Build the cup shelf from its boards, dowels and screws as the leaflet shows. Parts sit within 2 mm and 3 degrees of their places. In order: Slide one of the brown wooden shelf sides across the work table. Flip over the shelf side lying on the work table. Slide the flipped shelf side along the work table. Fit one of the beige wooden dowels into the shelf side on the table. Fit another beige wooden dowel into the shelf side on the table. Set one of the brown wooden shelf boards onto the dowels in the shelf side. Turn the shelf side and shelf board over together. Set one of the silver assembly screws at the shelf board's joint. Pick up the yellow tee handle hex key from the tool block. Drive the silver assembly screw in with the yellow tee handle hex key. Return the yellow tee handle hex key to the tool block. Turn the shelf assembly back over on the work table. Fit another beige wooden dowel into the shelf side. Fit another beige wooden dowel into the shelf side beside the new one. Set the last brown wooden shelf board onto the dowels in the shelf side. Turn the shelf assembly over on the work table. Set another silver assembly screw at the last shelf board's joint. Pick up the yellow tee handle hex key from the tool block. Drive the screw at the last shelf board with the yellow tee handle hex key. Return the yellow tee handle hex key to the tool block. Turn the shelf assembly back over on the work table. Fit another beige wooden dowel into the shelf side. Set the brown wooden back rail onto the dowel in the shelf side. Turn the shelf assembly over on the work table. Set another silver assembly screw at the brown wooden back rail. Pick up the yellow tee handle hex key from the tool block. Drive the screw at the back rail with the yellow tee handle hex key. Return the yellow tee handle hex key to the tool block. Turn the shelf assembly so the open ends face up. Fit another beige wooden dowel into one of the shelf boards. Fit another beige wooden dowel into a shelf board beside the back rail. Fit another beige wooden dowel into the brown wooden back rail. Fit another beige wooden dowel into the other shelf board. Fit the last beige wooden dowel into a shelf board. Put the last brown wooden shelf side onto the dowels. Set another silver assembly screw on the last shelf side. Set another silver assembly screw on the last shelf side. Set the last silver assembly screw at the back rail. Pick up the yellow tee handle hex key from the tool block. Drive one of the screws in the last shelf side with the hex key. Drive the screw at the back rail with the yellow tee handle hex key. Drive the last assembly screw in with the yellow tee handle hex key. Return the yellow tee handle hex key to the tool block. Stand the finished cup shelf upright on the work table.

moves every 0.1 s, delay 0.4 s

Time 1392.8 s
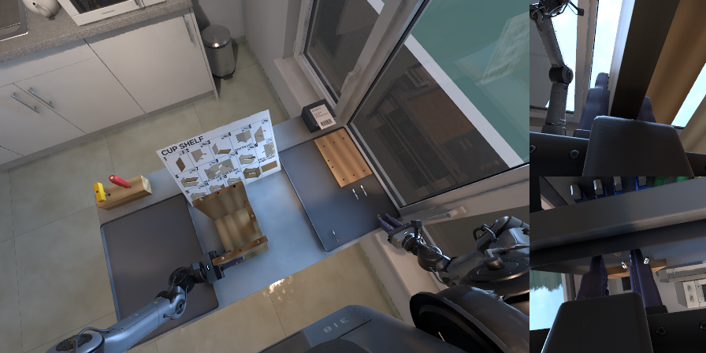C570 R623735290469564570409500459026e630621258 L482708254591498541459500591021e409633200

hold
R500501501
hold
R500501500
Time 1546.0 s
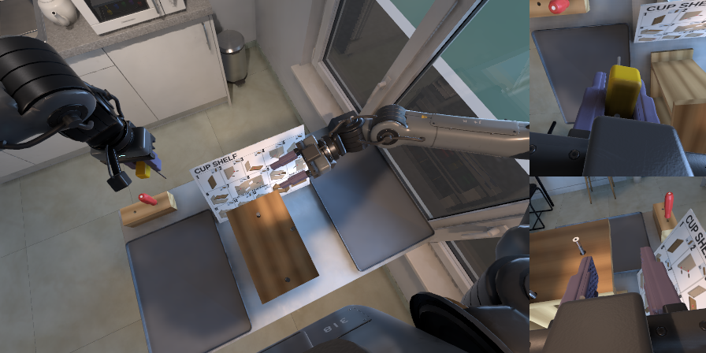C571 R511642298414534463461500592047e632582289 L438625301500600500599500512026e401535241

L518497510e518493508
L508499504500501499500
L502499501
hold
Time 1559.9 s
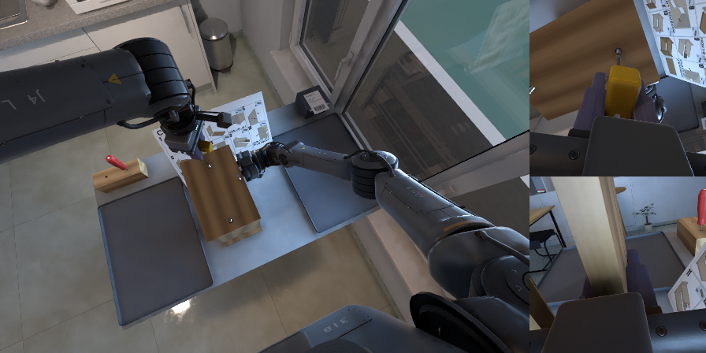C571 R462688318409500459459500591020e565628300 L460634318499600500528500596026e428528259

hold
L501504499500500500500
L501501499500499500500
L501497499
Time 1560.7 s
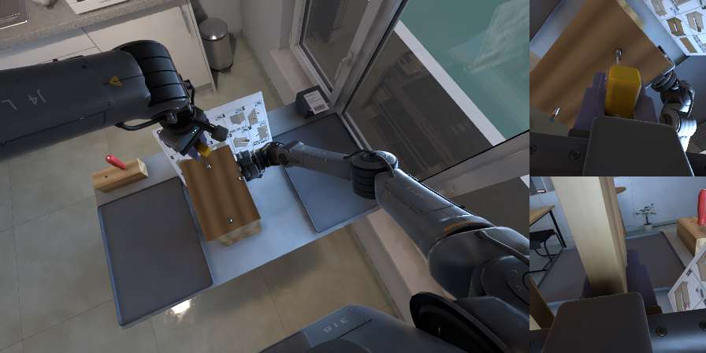C571 R462688318409500459459500591020e565628300 L460634318499600500552500586026e430526258

L501500500500448500500
L501500500500448500500
L502500500500447500500
L501500500500447500500
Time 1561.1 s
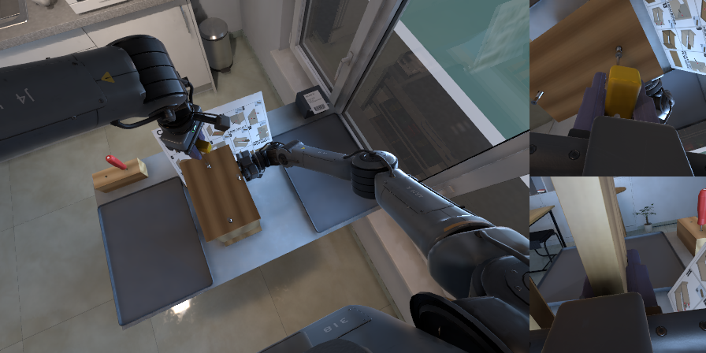C571 R462688318409500459459500591020e565627300 L460633318500600500519500598026e427528258

L500501500500447500500
L501501500500447500500e496511503
L501500501500447500500
L501499502500448500500e500506502
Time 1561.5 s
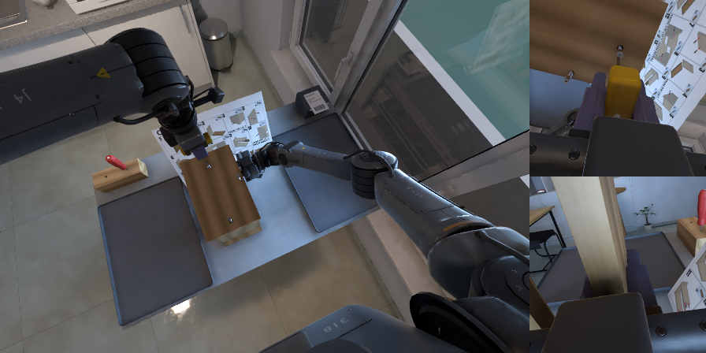C571 R462688318409500459459500591020e565628300 L461633317500600500442500581026e422534259

L501500501499447500500e501503501
L501500501500447500500e502500501
L500500501500447500500e500501501
L499500501500447500500e500500500
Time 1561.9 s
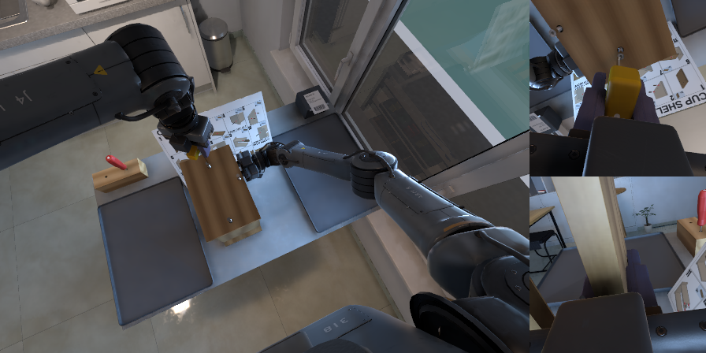C571 R462688318409500460460500591020e565628300 L461633318500600500401500513026e419540260

L499500501500447500500e500501500
L499500501500447500500e501500500
L499500501500447500500e500500500
L499499500500447500500e501498500
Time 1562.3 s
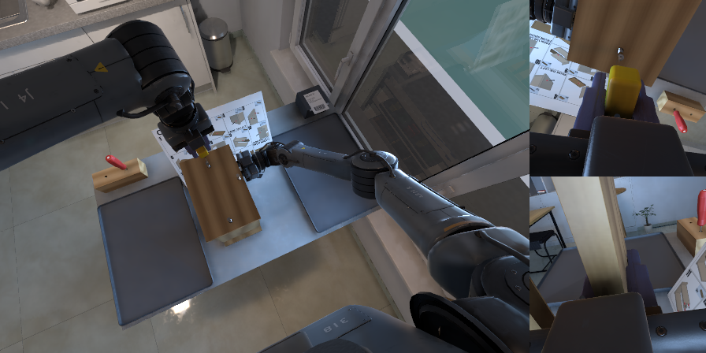C571 R462688318409500460460500591020e565627300 L461632318500600500423500437026e420540261

L499500500500447500500e499501500
L499500500500447500500e500500500
L499500499499447500500e499501500
L499500499500448500500e499499499
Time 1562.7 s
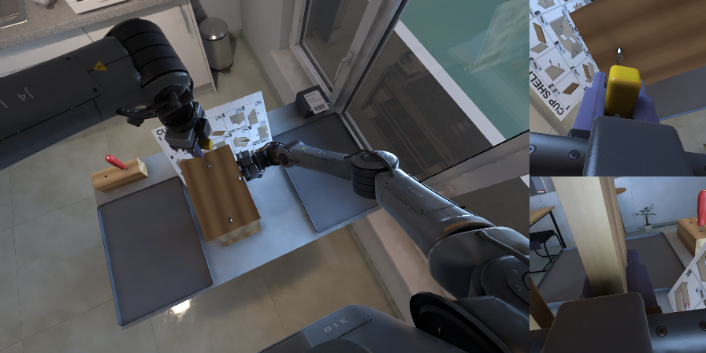C571 R462688318409500460460500591020e565627300 L461632319500600500493500400026e420540261

L499500499500447500500e498501499
L499500499500447499500e499499499
L499500499500451500500
L500499500500470500500
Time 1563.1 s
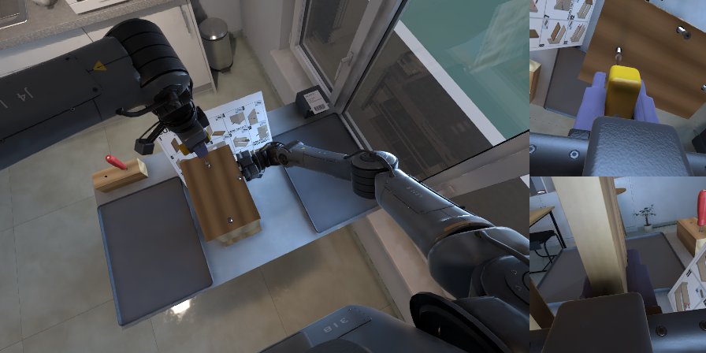C571 R462688318409500460460500591020e565627300 L460632318500600500568500427026e420541261

L500500500500490500500
L500500500500498500500
hold
hold
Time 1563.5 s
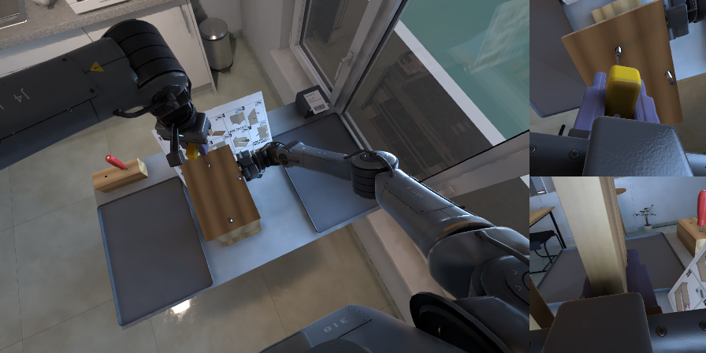C571 R462688318409500460460500591020e565628300 L460632318500600500600500497026e419541261

hold
hold
L499500500500502500500
L498500500500503500500
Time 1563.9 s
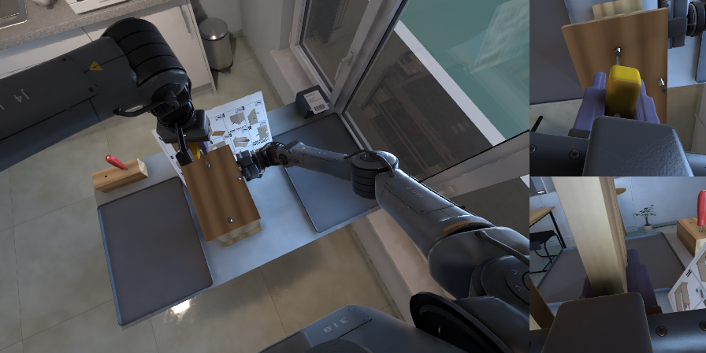C571 R462688318409500460460500591020e565628300 L460632318500600500600500507026e418542261

L499501501
L500502501
L501503500e502498500
L501503500
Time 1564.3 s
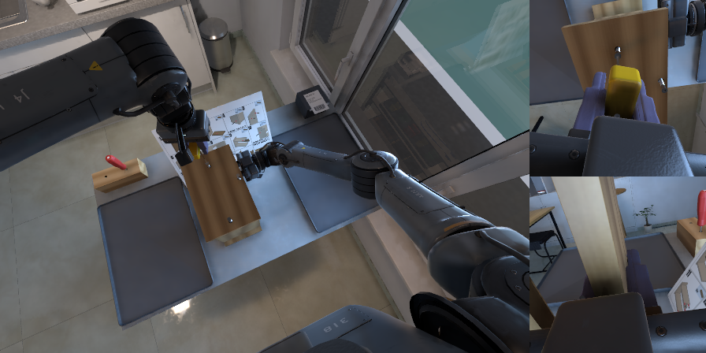C571 R462688318409500460460500591020e565628300 L460632318500600500600500506026e418542261

L501503499
L500504499
L500502500
hold
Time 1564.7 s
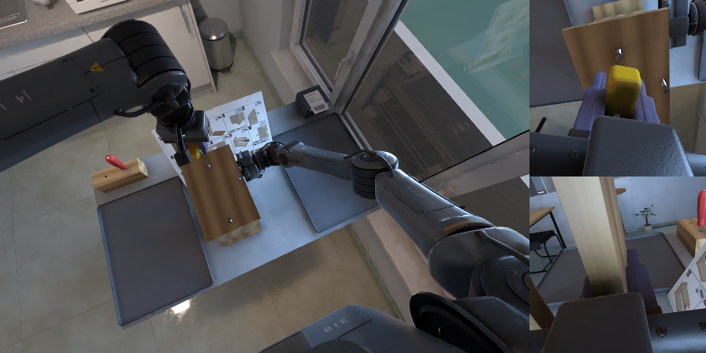C571 R462688318409500460460500591020e565628300 L460633318500600500600500504026e419542261

hold
L500504500
L500506499500504500500
L500506499500523500500
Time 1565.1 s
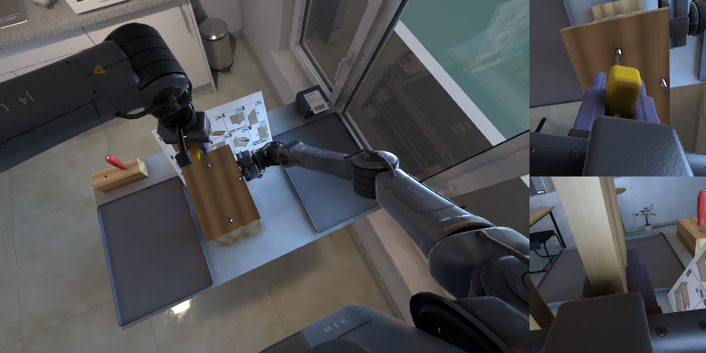C571 R462688318409500460460500591020e565628300 L460634318500600500600500504026e419542261

L500507500500543500500
L500507500500552500500e507489500
L500507500501554500500
L500507500501554500500
L501507500501554500500e509489499
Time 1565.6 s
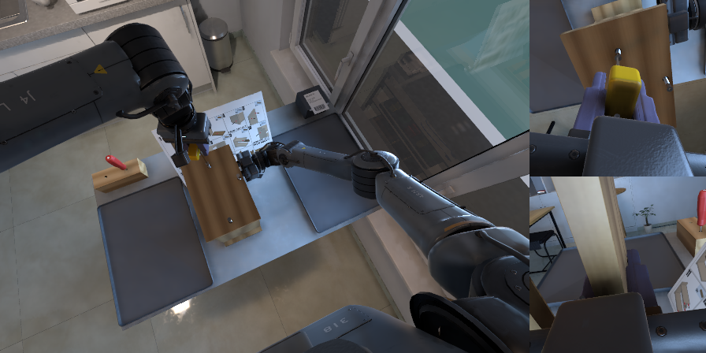C571 R462688318409500460460500591020e565628300 L460634318500600500599500489026e419541261

L501507500502554500500
L501507499502554500500
L500507499502554500500
L500507500501555500500
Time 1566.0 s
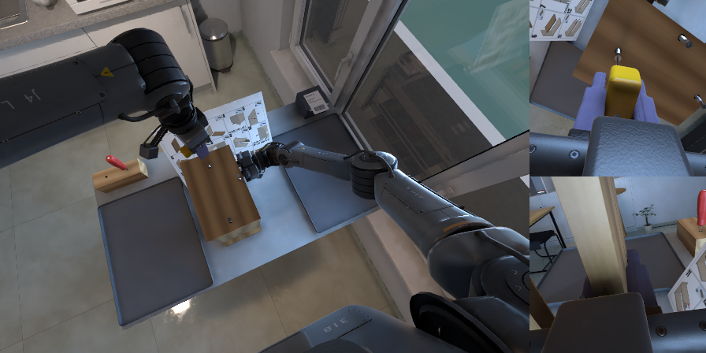C571 R462688318409500460460500591020e565628300 L460635319501600499562498422026e423536261

L500507500501555500500e502500500
L500507500502554500500e497504501
L500507499502554500500e496503501
L500507500502555500500e497503501
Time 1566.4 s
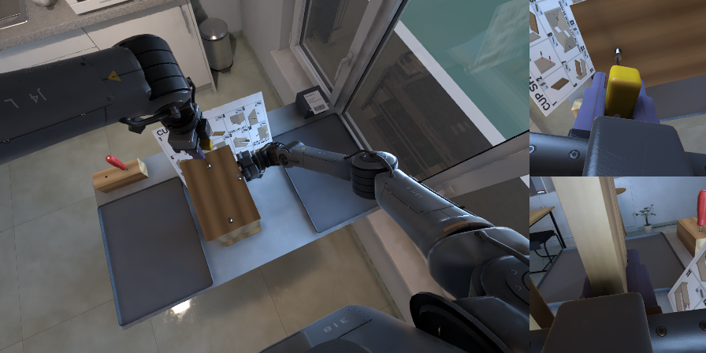C571 R462688318409500460460500591020e565628300 L460635318500600499486499401026e427530260

L500507500501555500500e498503500
L500507500501555499500e498503500
L500507499502554499500e497503500
L500508499502554500500e497503500
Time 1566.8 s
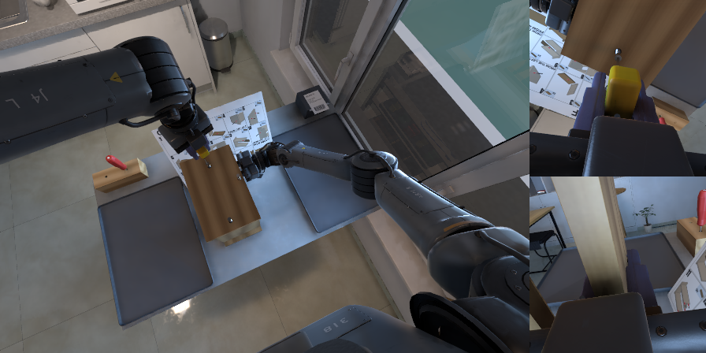C571 R462688318409500460460500591020e565628300 L460635318500600499419499442026e427529260

L500508500501555500500e498504501
L500508500501555500500e498504502
L500508500501555499500e498503501
L500508500501555499500e498504501
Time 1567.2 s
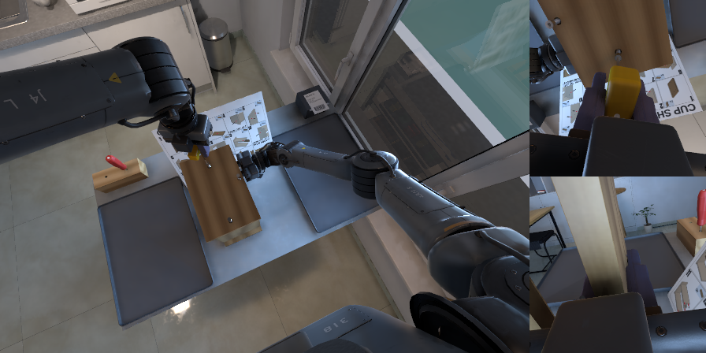C571 R462688318409500460460500591020e565628300 L460635318500600499402500520026e427529259

L500507500501554500500e498504501
L500507500501554500500e499504502
L500507500501555500500e499504502
L500507500501551500500
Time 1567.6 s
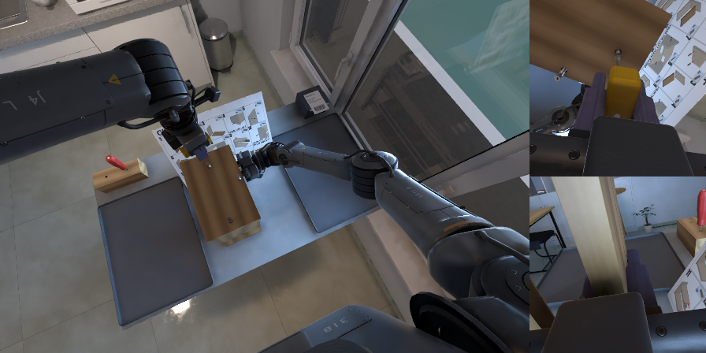C571 R462688318409500460460500591020e565628300 L460635318500600499447500585026e427529259

L500507500500532500500
L500507500500512500500
L500507499
hold
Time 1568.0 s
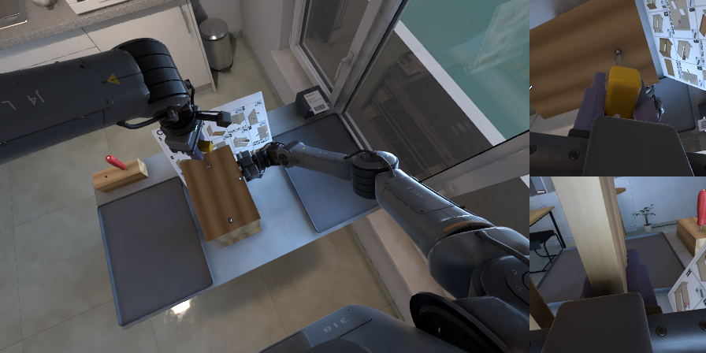C571 R462688318409500460460500591020e565628300 L460635318500600500526500597026e427529259

hold
L500503499501500500500
L500500499501499500500
L500497500
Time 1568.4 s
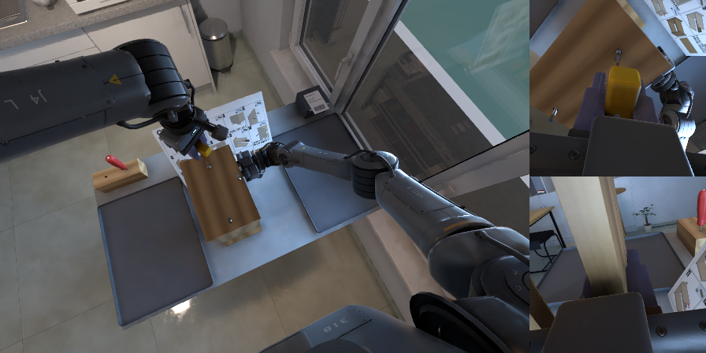C571 R462688318409500460460500591020e565628300 L460635318500600500551500586026e428528259

L500494500500496500500
L500495500500477500500
L501498500500457500500
L501500500499449500500
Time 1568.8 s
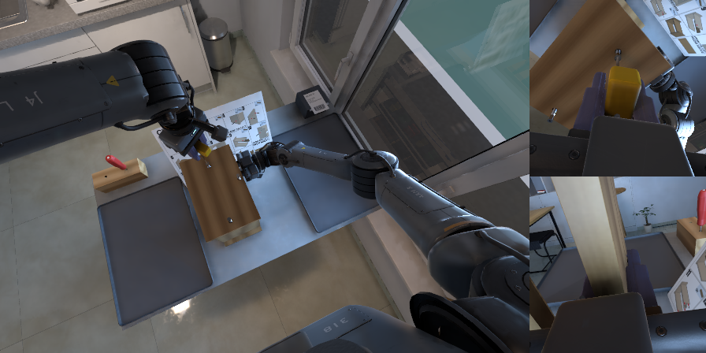C571 R462688318409500460460500591020e565628300 L460635318500600501550499586026e427528259

L500500500499448500500
L501500500500447500500
L501500500500447500500
L501500500500447500500
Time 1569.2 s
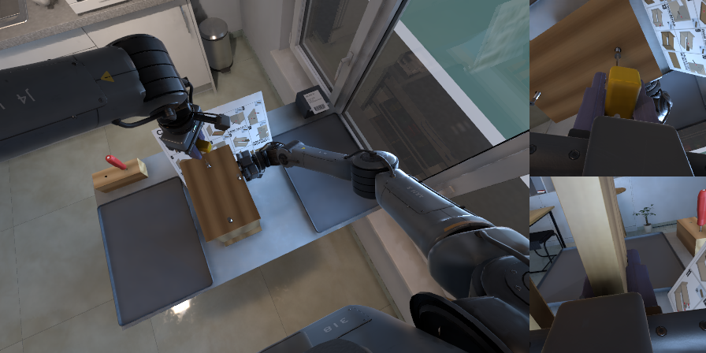C571 R462688318409500460460500591020e565628300 L460633318500600501518499598026e425530259

L501500500500447500500
L500500500500447501500
L500500500500447501500e499504501
L501500501500448500500e501500500
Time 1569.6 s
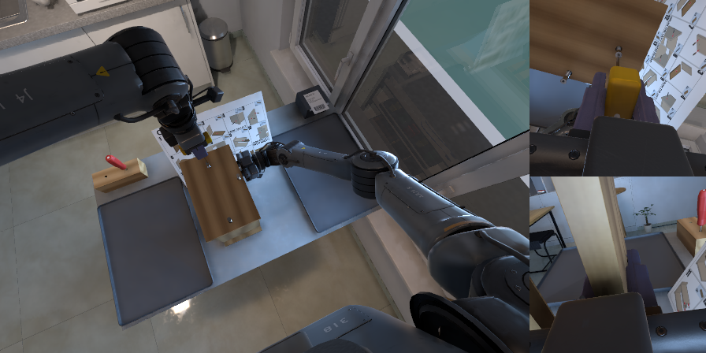C571 R462688318409500460460500591020e565628300 L460633318500600500441500580026e421536260

L500500501500448500500e501499500
L500500501500447500500e500501501
L500500501500447500500e500500500
L500501500500447500500e500500500
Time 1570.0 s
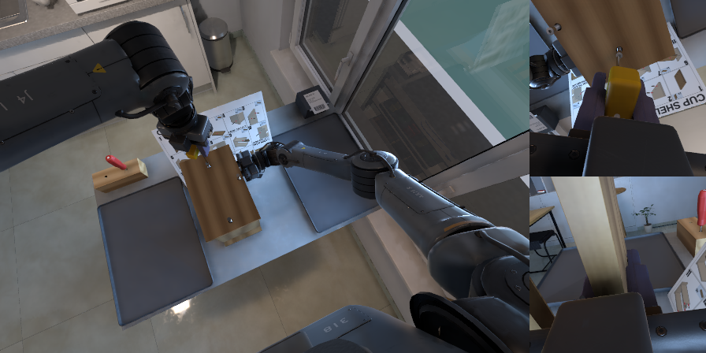C571 R462688318409500460460500591020e565628300 L460633318500600500401500511026e419541261

L500500500500447500500e501498500
L500500500500447500500e500500500
L500500500500447500500e500500500
L499500500500447500500e499502500
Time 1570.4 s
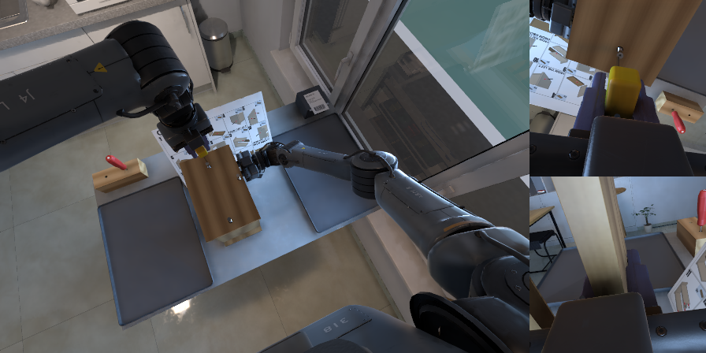C571 R462688318409500460460500591020e565628300 L460633319500600500424500436026e419541261

L499500501500447500500e500499500
L499500501500447500500e500501500
L499499500500447500500e500499500
L499500499500447499500e499500499
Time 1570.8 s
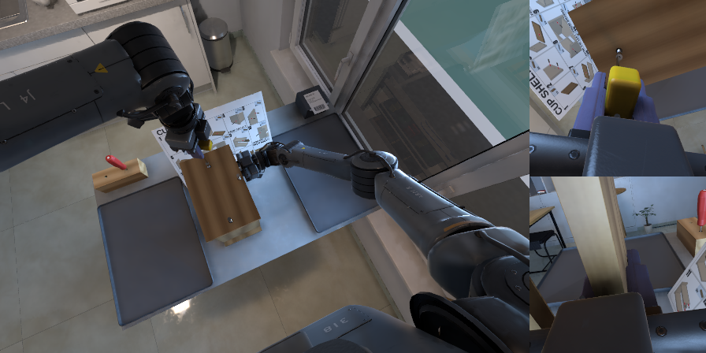C571 R462688318409500460460500591020e565628300 L460633318500600500495500400026e419541261

L499499499500447500500e500498499
L500500499500447500500
L500499500500451500500e497504500
L499500499500470499500
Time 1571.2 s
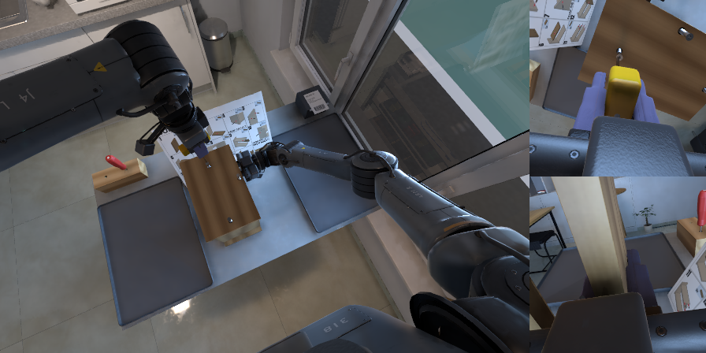C571 R462688318409500460460500591020e565628300 L460633319500600500569500428026e419541261

L500499500500490500500
L500500500
hold
hold
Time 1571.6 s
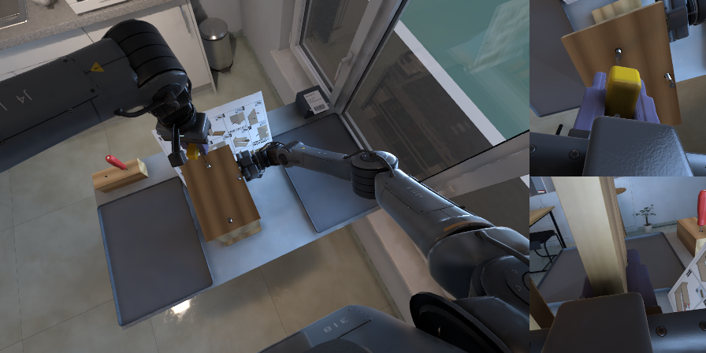C571 R462688318409500460460500591020e565628300 L460633318500600500600500499026e418542261

hold
hold
hold
hold
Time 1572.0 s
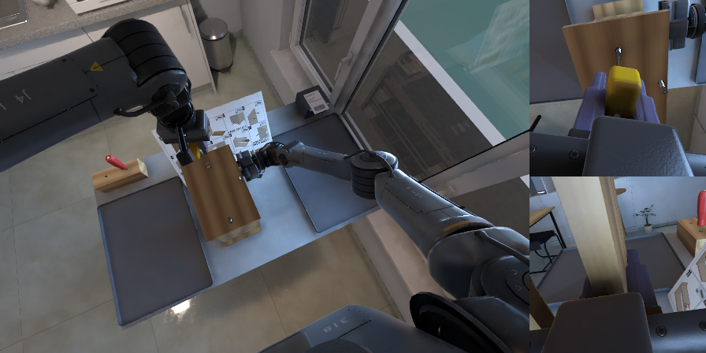C571 R462688318409500459459500591020e565628300 L460633318500600500600500508026e418542261

hold
L500500499500501500500
L501501499500503500500
L501502500
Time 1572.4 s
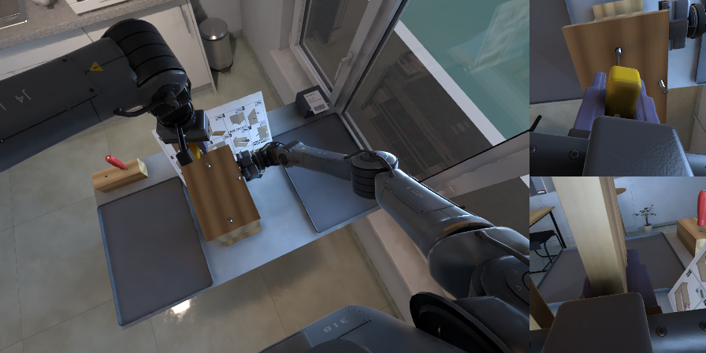C571 R462688318409499460460500591020e565628300 L460633318500600500600500508026e418542261

L500503500
L500503500
L500503500
L500503500
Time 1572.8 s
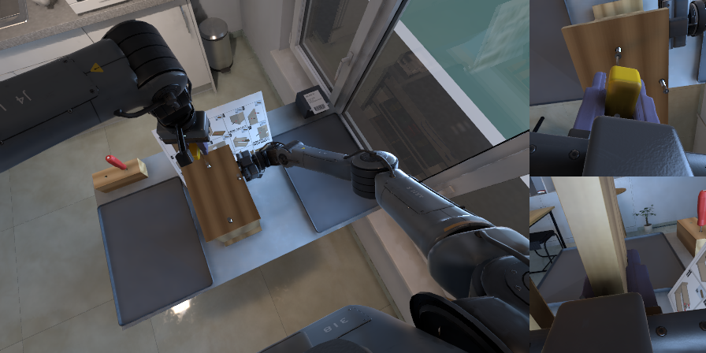C571 R462688318409500460460500591020e565628300 L460633318500600500600500505026e418542261

L500504499
hold
hold
L500504499
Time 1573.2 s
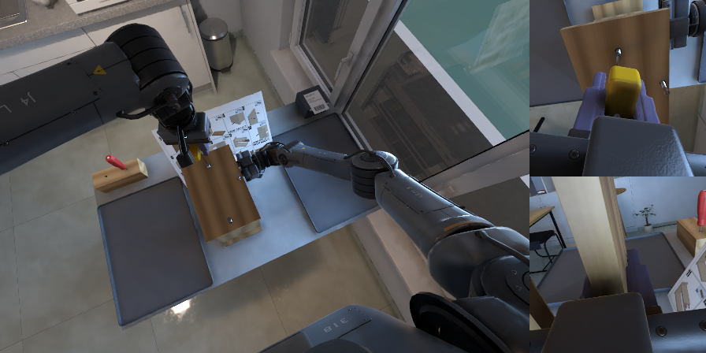C571 R462688318409500460460500591020e565628300 L460635318500600500600500505026e418543261

L500507499499504500500
L500507499499523500500e504495501
L500508499500543500500
L500508499501552500500
L500508500501554501500e509489499
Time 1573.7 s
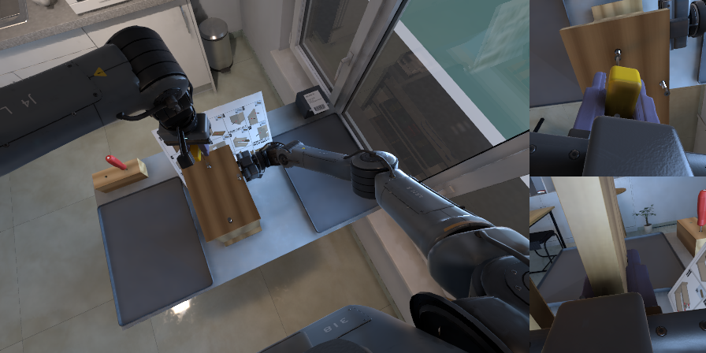C571 R462688318409500460460500591020e565628300 L460635318500600501600500506026e418543261

L500508500501555501500
L500508500501555501500
L500508500501555500500e510489500
L500508500501554500500
